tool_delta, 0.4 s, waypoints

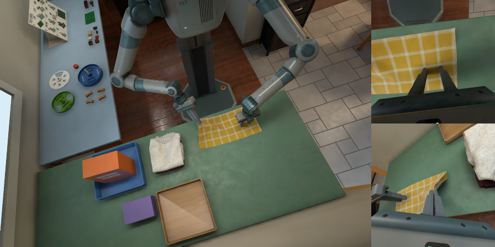R -103 1143 475, 46 71 -53, -83 56 3, 2. L 179 1231 484, 0 100 0, 95 0 32, 40. Base. Camera 1244, -15 91 38, 99 16 0

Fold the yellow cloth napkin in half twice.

R509482503496502487498 L500500501500500500500
